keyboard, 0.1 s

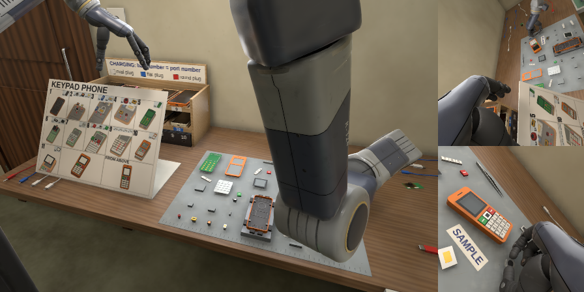R 334 461 545, 0 100 0, -5 0 100, 4, tips 18 32 107, 18 59 109, 6 43 66, -10 40 59, -21 40 53. L -252 142 675, 0 100 0, -99 0 -14, 96, tips 15 12 123, 21 -106 124, 4 -106 125, -13 -107 122, -28 -104 102. Base. Camera 1294, 0 49 87, 100 -1 0

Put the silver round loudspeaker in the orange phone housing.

R> a14 r10 s5 x4 middle 0 1 -1 ring 0 1 0
